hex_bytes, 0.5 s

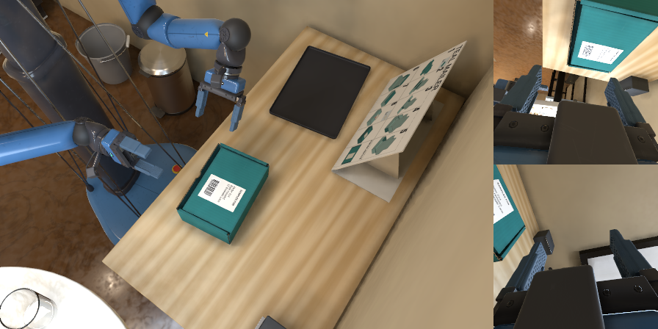R -277 872 476, 88 -6 -47, -5 -100 3, 94. L -118 880 609, -27 82 -50, 88 0 -47, 94. Base. Camera 1912, -4 88 47, 100 4 0

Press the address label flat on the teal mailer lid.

done
